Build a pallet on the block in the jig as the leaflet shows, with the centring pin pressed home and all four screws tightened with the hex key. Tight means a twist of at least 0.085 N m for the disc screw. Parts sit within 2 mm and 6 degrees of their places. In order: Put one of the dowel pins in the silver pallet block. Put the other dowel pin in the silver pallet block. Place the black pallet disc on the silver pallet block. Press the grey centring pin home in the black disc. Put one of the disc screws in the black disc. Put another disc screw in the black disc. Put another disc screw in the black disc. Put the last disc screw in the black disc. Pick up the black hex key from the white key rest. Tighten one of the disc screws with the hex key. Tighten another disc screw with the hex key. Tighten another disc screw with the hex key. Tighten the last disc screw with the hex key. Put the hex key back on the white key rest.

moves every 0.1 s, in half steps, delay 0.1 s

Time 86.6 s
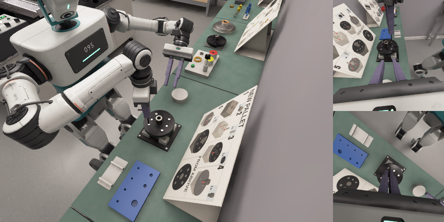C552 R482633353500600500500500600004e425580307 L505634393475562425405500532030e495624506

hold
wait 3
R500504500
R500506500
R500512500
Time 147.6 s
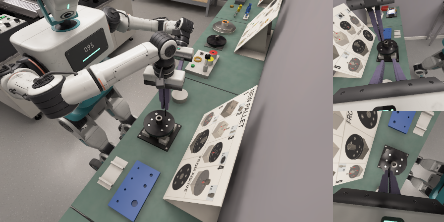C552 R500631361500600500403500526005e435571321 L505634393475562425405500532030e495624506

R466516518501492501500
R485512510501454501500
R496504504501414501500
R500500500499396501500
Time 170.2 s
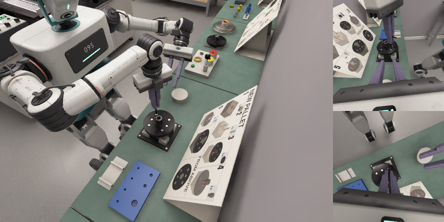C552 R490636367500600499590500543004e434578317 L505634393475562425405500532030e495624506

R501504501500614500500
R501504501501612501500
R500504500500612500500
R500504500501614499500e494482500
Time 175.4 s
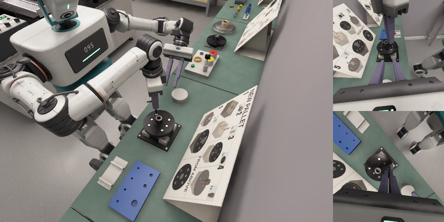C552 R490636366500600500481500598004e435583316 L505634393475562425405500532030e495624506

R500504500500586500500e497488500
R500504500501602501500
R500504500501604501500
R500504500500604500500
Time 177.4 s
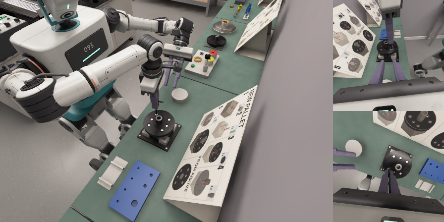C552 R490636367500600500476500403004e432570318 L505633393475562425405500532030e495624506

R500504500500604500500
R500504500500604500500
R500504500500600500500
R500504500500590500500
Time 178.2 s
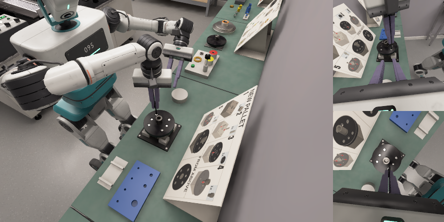C552 R490636367501600500400501509005e430563320 L505634393475562425405500532030e495624506

R500504500501540501500
R500504500500528500500
R500504500500518500500
R500504500500512500500
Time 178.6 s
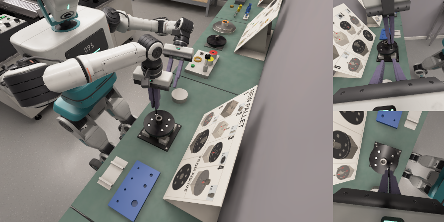C552 R490636367500600500405500533005e430562321 L505634393475562425405500532030e495624506

R500504500500510500500
R500504500501510499500
R501504499501510499500
hold
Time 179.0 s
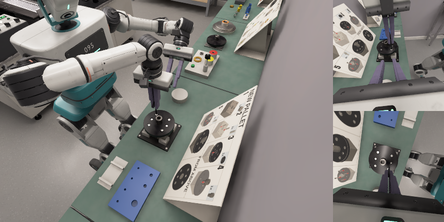C552 R490636367500600500407500538005e430561321 L505634393475562425405500532030e495624506

hold
R500504500499484499500
R500500500499464499500
R500478500500468500500
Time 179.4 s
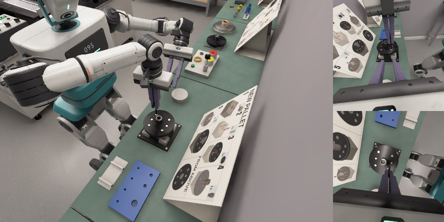C552 R490636367500600499405500531005e430562321 L505634393475562425405500532030e495624506

R501452496501482501500
R507436481500488500500
R513440460500488500500
R520464436500488500500
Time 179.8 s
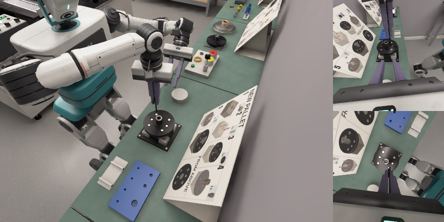C552 R491626364500600500401500516005e429560321 L505633393475562425405500532030e495624506

R525490422500488500500
R522510427500488500500
R518518443499488499500
R510526466499486499500
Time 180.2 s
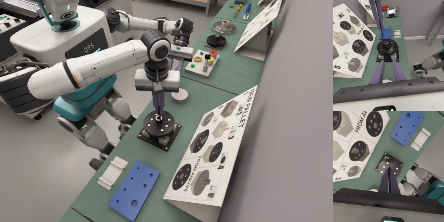C552 R495624349500600501400500507004e427562318 L505634393475562425405500532030e495624506

R504534487500486500500
R500538497500488500500
R500532500499482499500
R500520500499448499500
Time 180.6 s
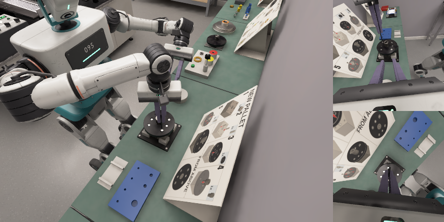C552 R496631345500600500400500496004e427566315 L505634393475562425405500532030e495624506

R500506500500410500500
R501500501500392500500
R501500501500390500500
R500500500500390500500e503508497
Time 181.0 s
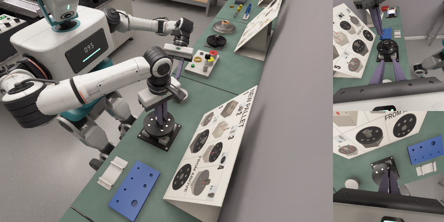C552 R496633346500600500424500435004e428569314 L505634393475562425405500532030e495624506

R500500500500390500500
R500500500500390500500
R500500500500390500500
R500500500500390500500
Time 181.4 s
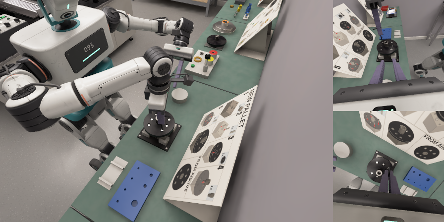C552 R496633346500600500496500400004e429572313 L505634393475562425405500532030e495624506

R500500500500388500500
R500500500500388500500
R500500500500390500500
R500500500500390500500
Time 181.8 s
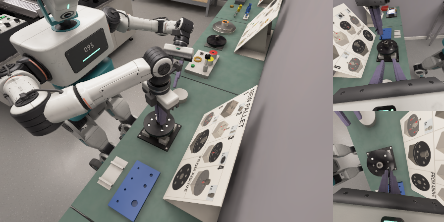C552 R496633346500600500572500430004e429575312 L505634393475562425405500532030e495624506

R499500501499390501500e501504501
R500500500500390500500
R500500500500388500500
R499500499500388500500
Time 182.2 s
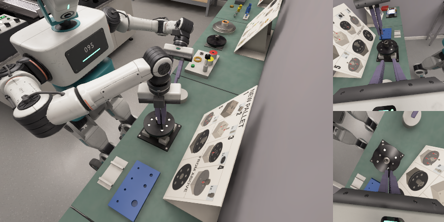C552 R496633346500600500600500506004e430577312 L505634393475562425405500532030e495624506

R500500500500390500500
R500500500500390500500
R500500500500390500500
R500500500500390500500
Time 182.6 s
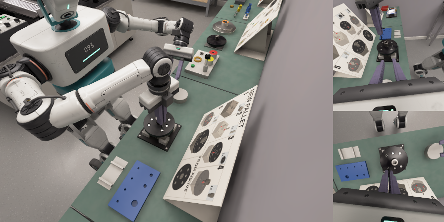C552 R496633346500600500570500571004e430579312 L505634393475562425405500532030e495624506

R500500500499396501500
R500500500497434500500
hold
hold
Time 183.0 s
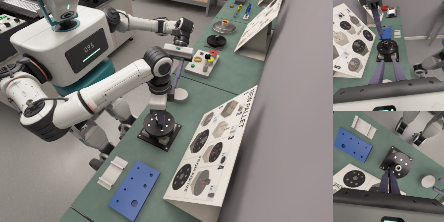C552 R496633346500600499507501600004e431581312 L505634393475562425405500532030e495624506

hold
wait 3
R500502500e500496500
R500506500e500496500
R500510500e497502497
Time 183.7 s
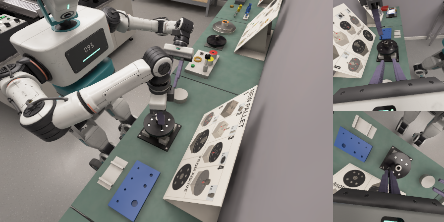C552 R496633346500600499508501600004e431581312 L505634393475562425405500532030e495624506

R500514500e496506496
R500510500
hold
hold
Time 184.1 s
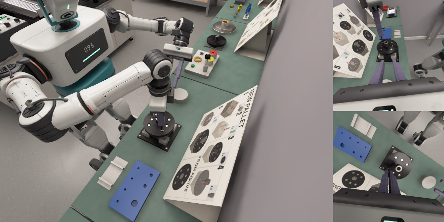C552 R496635346500600500508500600004e431581311 L505634393475562425405500532030e495624506

R500504500500546500500
R500504500500592500500
R500504500500608500500
R501504501500610500500
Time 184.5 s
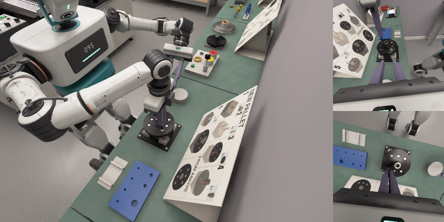C552 R496635346500600500549500587004e430580312 L505634393475562425405500532030e495624506

R501504501500612500500
R500504500501612499500
R500504500501612499500
R500504500500612500500e499490501
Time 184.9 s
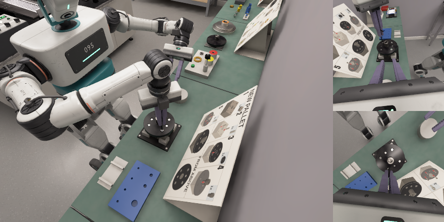C552 R496635346500600500597500523004e430579312 L505634393475562425405500532030e495624506

R501504501500612500500
R501504501500612500500
R500504500500612500500
R500504500500612500500e496486502
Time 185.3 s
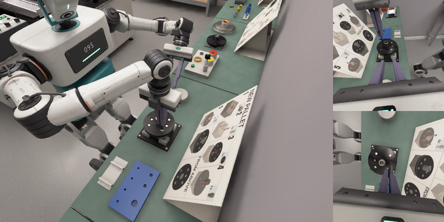C552 R496635346500600500582500443004e430577312 L505634393475562425405500532030e495624506

R500504500500612500500
R500504500500612500500
R500504500500612500500
R500504500500610500500
